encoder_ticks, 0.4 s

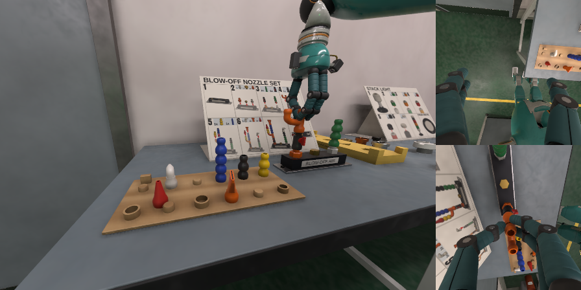R joints 94 85 -55 100 104 -98 -134, 488 -324 144, -5 7 -100, -99 9 5, 6, tips 0 -12 144, 12 10 146, -12 12 147. L joints 142 77 -83 92 -60 110 -40, 464 245 338, 0 0 -100, 0 -100 0, 126, tips 0 75 145, 12 -74 147, -12 -74 147. Torso joints 406. Base. Head -16 15. Camera 189 -25 163, 93 -26 -26, -27 -96 0
3118,3013,1422,3189,3226,929,518,6,0,-12,144,12,10,146,-12,12,147,3667,2926,1104,3096,1365,3296,1595,126,0,75,145,12,-74,147,-12,-74,147,406,0,0,2048,1870,2218

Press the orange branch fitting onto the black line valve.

3109,3013,1421,3190,3221,938,515,0,0,11,132,12,-8,137,-12,-9,137,3666,2924,1103,3093,1364,3296,1594,126,0,75,145,12,-74,147,-12,-74,147,406,0,0,2048,1870,2218
